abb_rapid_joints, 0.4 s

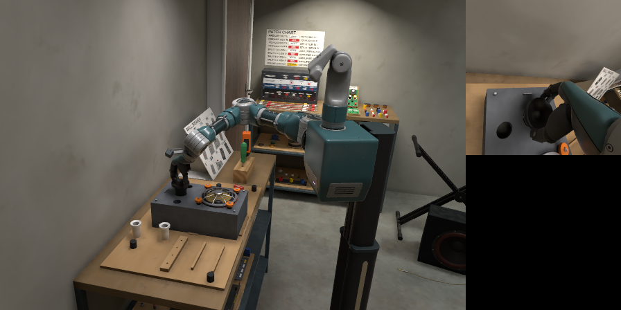R joints 92 53 -100 108 55 -97 114, 547 -261 174, 0 0 -100, 53 -85 0, 64, tips 15 6 124, 24 85 125, 6 85 125, -10 42 56, -22 42 51. Torso joints 762. Base. Camera 469 1100 836, -9 -92 -37, -100 8 2
MoveAbsJ [92.3,53.1,-100.1,108.4,54.8,-97.2,113.9], vmax, fine, tool0;
g_MoveTo 63.9;
Set_thumb [15.1,6.0,124.4];
Set_index [23.9,84.6,125.3];
Set_middle [5.7,85.4,125.0];
Set_ring [-10.3,41.9,56.0];
Set_little [-21.9,41.5,51.1];
Set_torso [762.0];
Set_base [0.0,0.0,0.0];

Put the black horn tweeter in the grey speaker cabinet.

MoveAbsJ [92.0,53.2,-100.2,108.6,54.5,-97.1,114.1], vmax, fine, tool0;
g_MoveTo 49.0;
Set_thumb [18.1,30.0,122.5];
Set_index [22.7,73.0,124.7];
Set_middle [6.7,75.4,124.0];
Set_ring [-10.5,42.1,55.8];
Set_little [-21.3,40.8,51.9];
Set_base [0.0,0.1,0.0];
